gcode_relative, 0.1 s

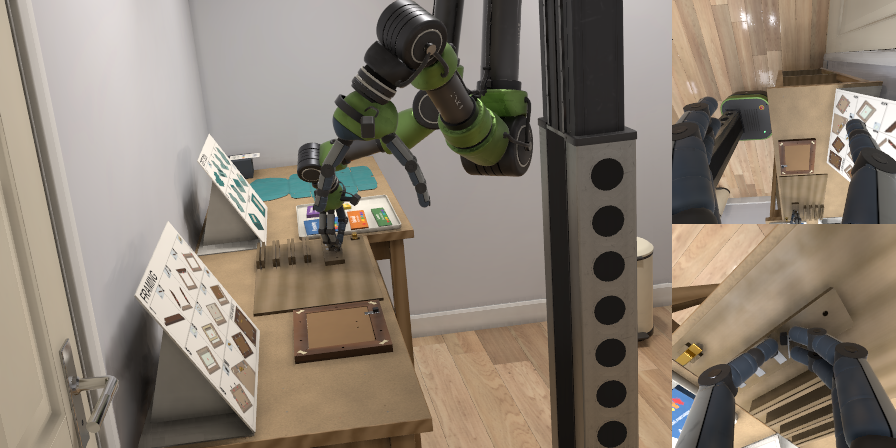R 389 -424 849, -1 -1 -100, 53 85 -2, 11, tips 0 -15 145, 12 14 147, -12 13 146. L 358 496 1192, 2 2 -100, 99 -14 2, 126, tips 0 75 145, 12 -74 147, -12 -74 147. Base. Camera 447 1669 1502, -3 -96 -28, -99 6 -11

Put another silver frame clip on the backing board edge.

T1 G91 G1 X0.0 Y-0.4 Z-1.9 A-0.5 B-0.1 C-0.5 S11.0
